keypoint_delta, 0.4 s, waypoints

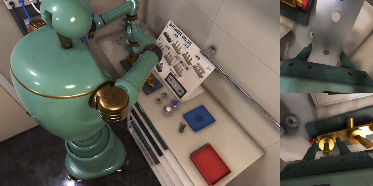R 8 890 857, 0 100 0, 55 0 -84, 61. L -14 854 1050, 0 100 0, -70 0 72, 84. Base. Camera 1762, 5 84 55, 100 -6 0

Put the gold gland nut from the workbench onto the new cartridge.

R499500501470501464529501532 L500499500507500493493500507 B500500500
